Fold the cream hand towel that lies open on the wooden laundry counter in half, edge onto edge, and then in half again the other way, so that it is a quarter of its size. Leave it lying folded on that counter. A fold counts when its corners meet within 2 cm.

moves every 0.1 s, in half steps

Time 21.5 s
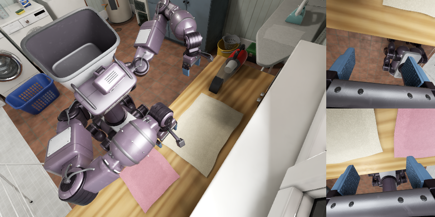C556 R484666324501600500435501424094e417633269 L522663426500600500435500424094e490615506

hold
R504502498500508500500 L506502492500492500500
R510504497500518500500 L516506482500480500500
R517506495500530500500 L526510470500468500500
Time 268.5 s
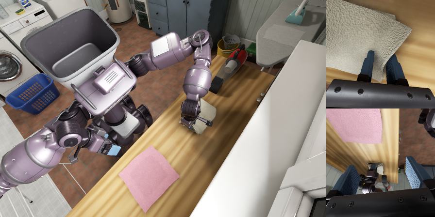C556 R428653312541590514428522566092e334630265 L515698354506600507436509424022e534625431

hold
L500500500500500500495
hold
L500500500500500500495
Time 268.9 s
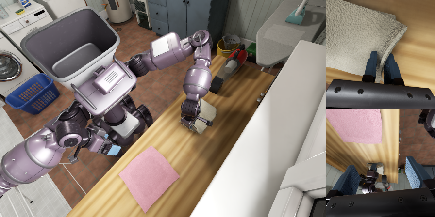C556 R428653312541590514428522566092e334630265 L515698354506600507436509424017e534625431

hold
L500500500500500500496
hold
L500500500500500500497
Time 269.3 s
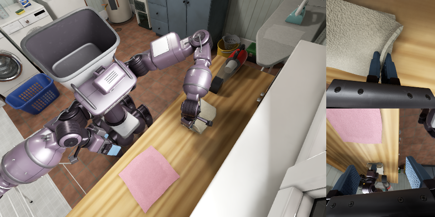C556 R428653312541590514428522566092e334630265 L515698354506600507436509424006e534625431

hold
hold
hold
R519496515500492500500 L505488504501500498500
R539492528497484500497 L508472509505500497500
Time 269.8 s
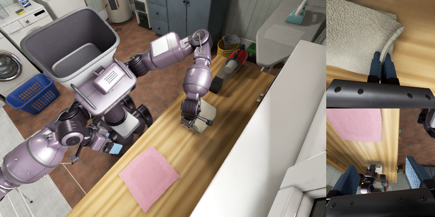C556 R429652313541590515427522564092e337630264 L515697355506600507436509424006e534625431

R557490540496478502500 L513460513508500493500
R567488548496474502500e614478481 L513454516509500492500
R576484555494470501500e630472487 L516446518509500492500
R581482561493468502497e639476495 L521444522509500492500
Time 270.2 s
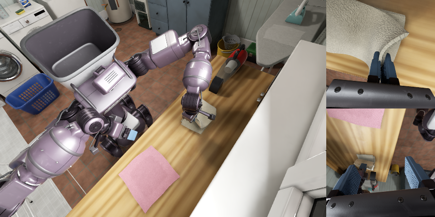C556 R446649325535591520414523545087e361625260 L518685359512598513437518425006e532621434

R583484563495468503500e639478508 L523446526508500493500
R584486561496466502497e630482519 L525450527505500497500e501500534
R581482561494466501500e624484526 L525448530e499506540
R581482561494468501497e620488536 L528450532504500498500
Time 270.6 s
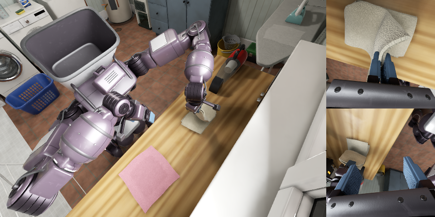C556 R464646339528593524405523521081e391621263 L524674365514598516437521425006e532619442

R581488559496468502500e612490542 L528450529
R578500553494466501497e601496544 L526452528
R565530541491462498500 L530458533498500499500
R549562528488458496497 L532464538496500502500
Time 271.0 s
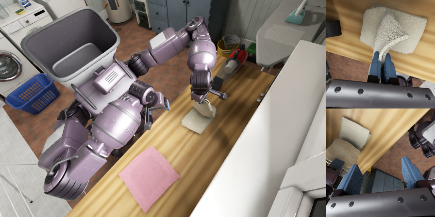C556 R478647349521594525403523497078e413621272 L529665371514598517437522425006e530618450

R541582519488456493500 L533470539493500505500
R540590517488456493497 L538474540492500507500e499524553
R539590515488456493500 L538476542491500508500
R539590515487456494497e543544516 L537478544491500508500
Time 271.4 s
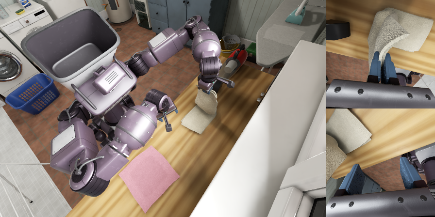C556 R487666353518596522411525463072e425632275 L537659380509599511436514424006e529623462

R536588516487456494500e542542521 L537482544491500508500
R536584516489458494497e540544521 L538488542489500507500
R533574513491464495500 L533496536491500508500
R527562508491470495497 L528498529492500507500
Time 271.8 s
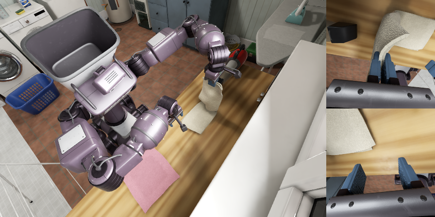C556 R495685356515597519428524435066e433641280 L545656389503600504436505424006e527626472

R519544508492478497500 L520498523493500505500
R512530507495484496497 L512498517495500503500
R508516503 L507500508
R503506500500498500500 L502500501499500502500
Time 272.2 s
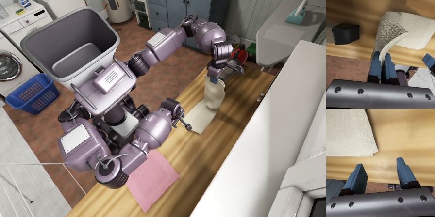C556 R498692358515597517437523425060e437645282 L548656393500600500435500424006e526627476

L500500500
hold
hold
hold
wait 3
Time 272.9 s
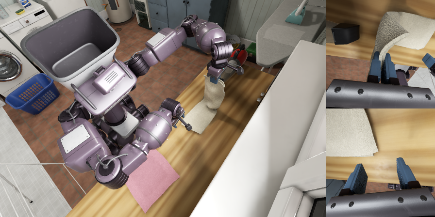C556 R498692357515597517437522426060e437645282 L548656393500600500435500424006e526627476

R507508501
R516518502
R526526505
R533530506
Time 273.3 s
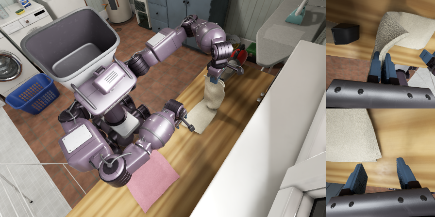C556 R502696358514597517437522426060e439647284 L548656393500600500435500424006e526627476

R533528506
R528526504
R520520503
R514512501
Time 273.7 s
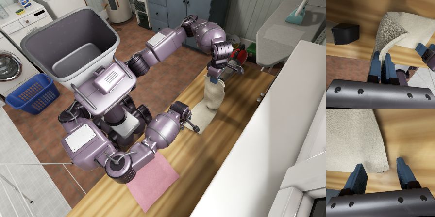C556 R508701359514598517437522425060e442651287 L548656393500600500435500424006e526627476

R507504501
hold
hold
R502502501
R502506504
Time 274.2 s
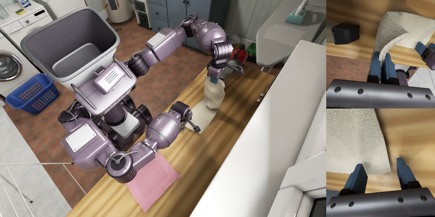C556 R509702359515597517437522425060e443652288 L548656393500600500435500424006e526627476

R505506507
R505504507
R507502508
R505502509
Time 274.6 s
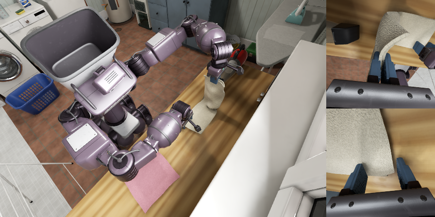C556 R510703361515597517437522426060e444652289 L548656393500600500435500424006e526627476

R507502511
R506502512
R504502511
R504502511
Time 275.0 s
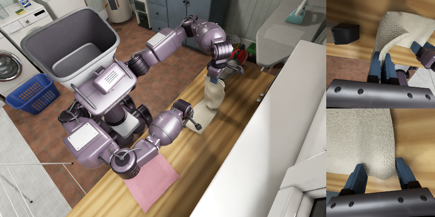C556 R511703363515597517437522425060e446653291 L548656393500600500435500424006e526627476

R504502511
R503502510
hold
hold
hold
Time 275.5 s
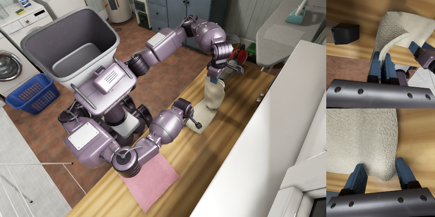C556 R511703365515598517437522425060e447653293 L548656393500600500435500424006e526627476

L498496499492500507500
L498490496484500513500
L498486496478500518500
L497484495474498523500
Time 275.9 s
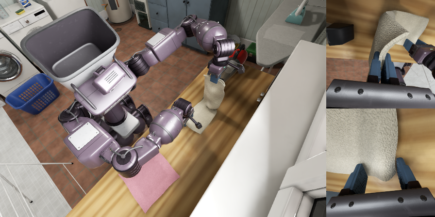C556 R511703365515598517437522425060e447653293 L547655393492599490436487424006e525628478

L495482496471498523500
L495482496471500523500
L497482495471500523500
L497482495470500525500
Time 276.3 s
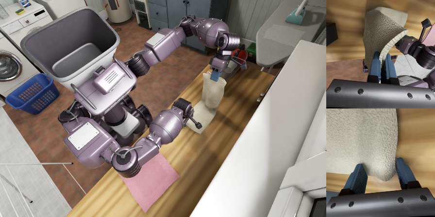C556 R511703365515598517437522425060e447653293 L546651392475592470441461430006e523630482

L498480496470500525500
L498480496471500523500
L497480495473498525500
L495480496473498525500
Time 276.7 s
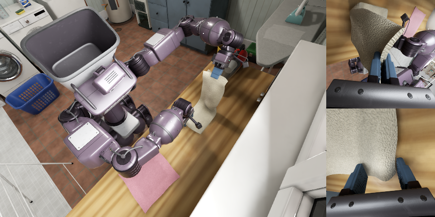C556 R511703365515598517437522425060e447653293 L546647391461579453448439440006e522632486

L497482498476500521500
L500484497478500518500
L500488497483500515500
L498490499486500512500
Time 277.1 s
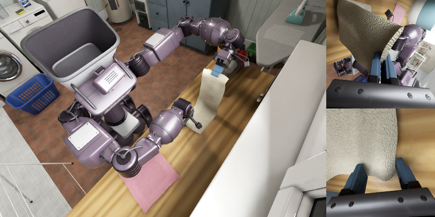C556 R511703365514598517437522425060e447653293 L545643390449562440460422453006e521634488

hold
hold
hold
hold
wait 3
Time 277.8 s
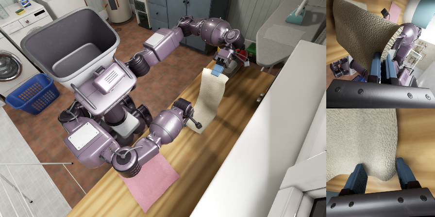C556 R511703365515598517437522425060e447653293 L545642390448559438462419455006e520634488

L507500508
L515500517
L517500521
L515500520
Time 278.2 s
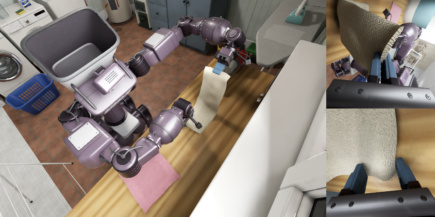C556 R511703365515598517437522425060e447653293 L547642393448559438462419455006e520634489

L515500517
L512500514
L507500508
hold
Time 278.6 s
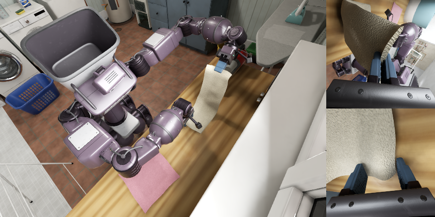C556 R511703365515598517437522425060e447653293 L550642396448559438462419455006e519634490

hold
hold
hold
hold
L504500498500502503500
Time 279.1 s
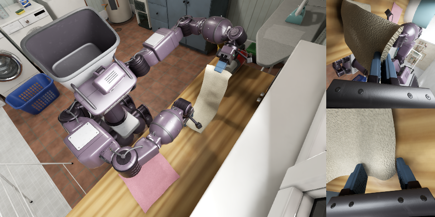C556 R511703365515598517437522425060e447653293 L550642396448559438462419455006e519634490

L510500497502506504500
L514500496503508505500
L515500494503510505500
L515500497503510505500
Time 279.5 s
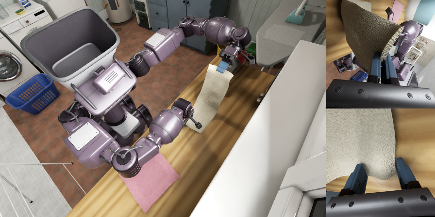C556 R511703365515598517437522425060e447653293 L552642395442558443462419456006e522633485

L515500497503508505500
L514500496503508505500e510490475
L512500497503508505500e509488476
L510498497503506502500
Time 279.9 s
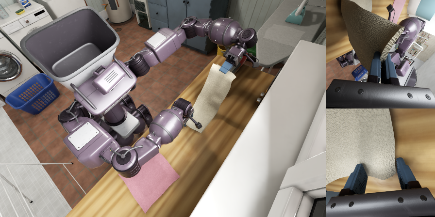C556 R511703365515598517437522425060e446653293 L555642394437558448462419456006e525632480

L508502499502504501500
L504502498
hold
hold
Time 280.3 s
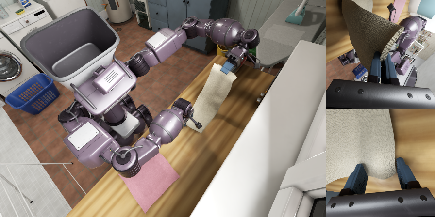C556 R511703365515598517437522425060e447653293 L556642394436558450462419456006e526631478

hold
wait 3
L512500501
L519500502
L520500500
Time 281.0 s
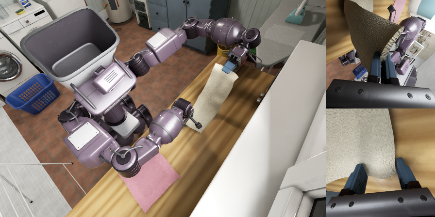C556 R511703365514598517437522425060e447653293 L558642394436558450462419456006e526631477

L516500502502500501500
L507502501502500497500
L497506500505498491500
L490508503508496486500
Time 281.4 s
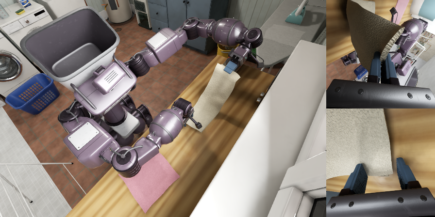C556 R511703365514598517437522425060e447653293 L560643394438561451460421454006e527631476

L488512506512494481500
L485516506516494477500
L482518506518492474500
L482518506521492470500
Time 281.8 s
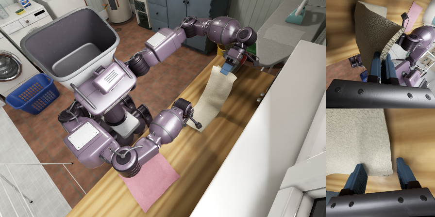C556 R511703365515598517437522425060e447653293 L557646395452575456450435443006e524631481

L484518508521492470500
L482518504521494470500
L483518499522496472500
L484518495525498474500
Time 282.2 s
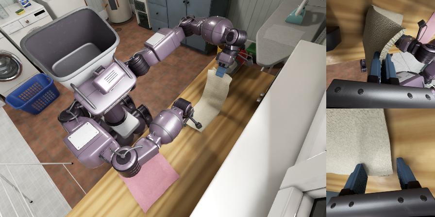C556 R511703365515598517437522425060e446653293 L553651396472590467442457431006e522631484

L483516492529500477500
L485514490529500477500
L486514492527500478500
L486514492525502481500
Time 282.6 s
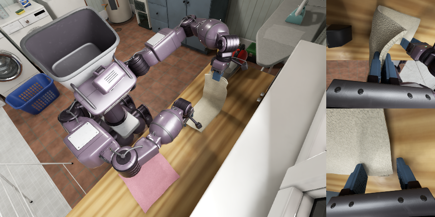C556 R511703365515598517437522425060e447653293 L550654394489599487437483425006e524629480

L489512494521502483500
L491508495516500487500
L494504498510500490500
L498502499507500495500
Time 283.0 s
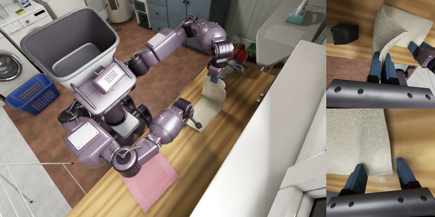C556 R511703365515598517437522425060e447653293 L548656393499600499435499424006e526628476

hold
hold
hold
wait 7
R491482498 L494502495505500497500
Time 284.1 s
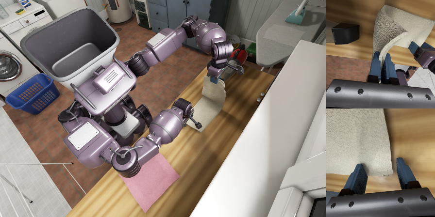C556 R511703365515598517437522425060e446653293 L548656393500600500436500424006e526628476

R479458494 L486504486508500493500
R471436488501502498500 L479504478511500489500
R463428486502506501500 L476506476514500488500
R455424480506514502500 L472514468516500487500
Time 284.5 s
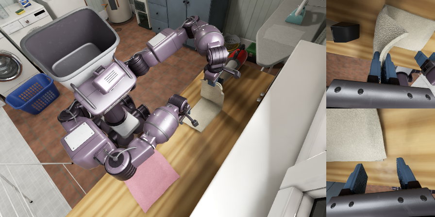C556 R505691363515597517436523427060e442646288 L544657389507599508436510424006e528627470

R447426474509524502500 L468520462516500487500
R445424470509528502500e471480475 L462524458518502486500e511482440
R445422472510528503500e448454462 L459530455518500486500e512480433
R445424470510530503500 L459536455516500487500e512488430
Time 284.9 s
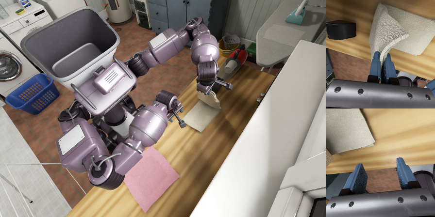C556 R494675357517596521423526442060e432638279 L536662380517596520438527426006e531623457

R444420468510530503500 L459540458512500491500e511496437
R444426471510528503500 L463548463505500497500e509502443
R446436465509530505500 L468558462e510510452
R447442461509532507500 L468560462499500502500e509512456
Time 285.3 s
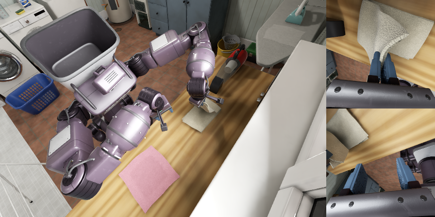C556 R482658349520595524411528464060e418629272 L528673371521594525439533428006e533624445

R445448460509532507500 L469558465496500502500e508514461
R444450461508532506500 L471556469493500505500e508516471
R447454461509530507500 L475558473490500510500e508520481
R454460464508528506500 L480554477484500513500
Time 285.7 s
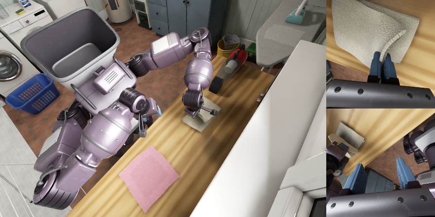C556 R470647341521594526404525488060e403624266 L522686364517596521438527426006e535627438

R462466470506524505500 L484548482483500515500
R472476478505516504500 L487540487484500513500
R482484484505510504500 L490534490487500510500
R492492491502506501500 L493526492491500508500
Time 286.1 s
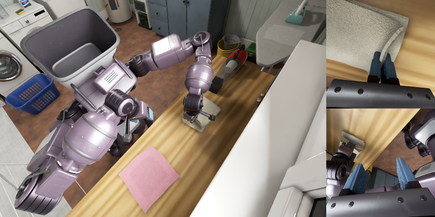C556 R463641335522594527403522502060e394622264 L519695360509599510436513424006e536632439

L495516493492500507500
R499500502 L497508498
hold
L500500500499500502500
